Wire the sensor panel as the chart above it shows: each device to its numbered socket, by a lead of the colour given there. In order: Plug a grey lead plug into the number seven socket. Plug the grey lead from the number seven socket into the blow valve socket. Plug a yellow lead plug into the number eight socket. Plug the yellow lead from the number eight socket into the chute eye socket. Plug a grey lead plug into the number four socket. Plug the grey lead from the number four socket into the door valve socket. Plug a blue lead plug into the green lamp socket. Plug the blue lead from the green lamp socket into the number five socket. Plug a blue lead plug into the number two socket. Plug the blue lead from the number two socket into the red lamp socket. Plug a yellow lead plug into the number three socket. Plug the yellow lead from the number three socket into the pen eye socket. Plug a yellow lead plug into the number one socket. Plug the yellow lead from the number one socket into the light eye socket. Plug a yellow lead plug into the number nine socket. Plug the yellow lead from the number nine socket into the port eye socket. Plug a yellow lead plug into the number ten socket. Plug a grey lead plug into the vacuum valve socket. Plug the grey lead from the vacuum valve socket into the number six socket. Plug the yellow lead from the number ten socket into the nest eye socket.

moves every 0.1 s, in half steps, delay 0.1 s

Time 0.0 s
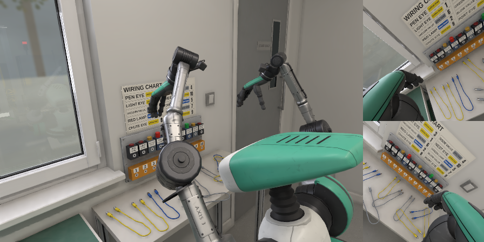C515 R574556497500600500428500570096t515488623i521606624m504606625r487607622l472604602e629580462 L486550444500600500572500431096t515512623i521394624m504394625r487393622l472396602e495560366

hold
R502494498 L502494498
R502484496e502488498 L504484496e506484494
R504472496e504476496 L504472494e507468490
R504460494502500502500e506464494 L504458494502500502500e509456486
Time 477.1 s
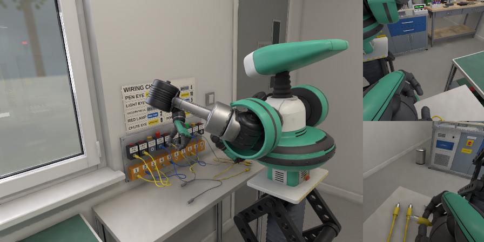C515 R580656568532585542576504435002t518534606i519558608m507544564r490543557l478542552e608566562 L485599481455585471435491575013t518473606i517433607m507457574r490460566l479461559e482532440

R482482505504476502500
R482484505502476504500
R484486505502474504500
R486488505500474504500
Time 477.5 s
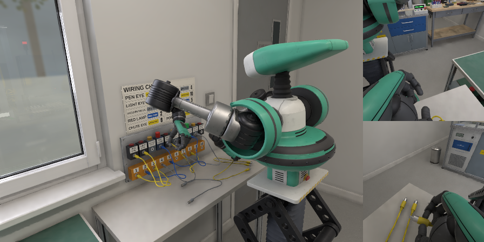C515 R576652569521584549587507451002t518534606i519558608m507544564r490543557l478542552e607562562 L485599481455585471435491575013t518473606i517433607m507457574r490460566l479461559e482532440

R484488507500474504500
R484488507500474504500
R484488507500474504500
R484488507500476504500
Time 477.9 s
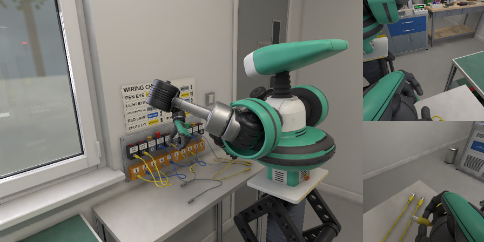C515 R572650571509585552594510469002t518534606i519558608m507544564r490543557l478542552e607559562 L485599481455585471435491575013t518473606i517433607m507457574r490460566l479461559e482532440

R484488507500476504500
R481488509500474504500
R481490509498474504500
R481490509498474504500
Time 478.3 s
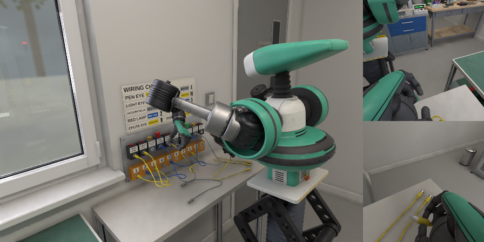C515 R567648573496585552598513487002t518534606i519558608m507544564r490543557l478542552e607556562 L485599481455585471435491575013t518473606i517433607m507457574r490460566l479461559e482532440

R481490509500474504500
R481492509500474506500
R481492509500474506500e516502505
R479492511500476504500e516504505
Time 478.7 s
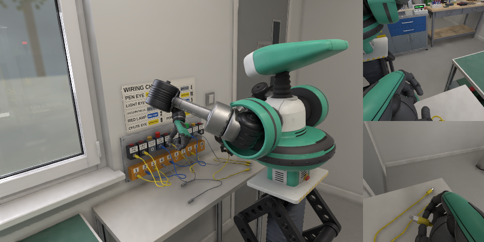C515 R563646575483585549599516506002t518534606i519558608m507544564r490543557l478542552e609553562 L485599481455585471435491575013t518473606i517433607m507457574r490460566l479461559e482532440

R479496511500476504500i501495498r499500499e510500503
R477498509500474504500e514504505
R477496509500474504500e522510507
R477498509498474504500t501503499
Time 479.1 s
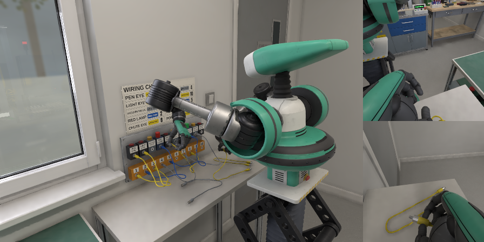C515 R557645577472585545595519524002t518534606i519558608m507544564r490542557l478542552e612554563 L485599481455585471435491575013t518473606i517433607m507457574r490460566l479461559e482532440

R475496511500476506500
R475498509500480504500
R471498508498482504500
R467498510496482504500
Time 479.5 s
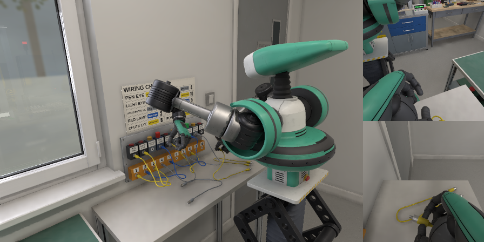C515 R552645579463584538589522539003t518533606i519558608m507544564r489542557l478542552e614554564 L485598481455585471435491575013t518473606i517433607m507457574r490460566l479461559e482532440

R465500510498482502500
R463500508498482502500
R462498504498482504500
R464498502498482504500
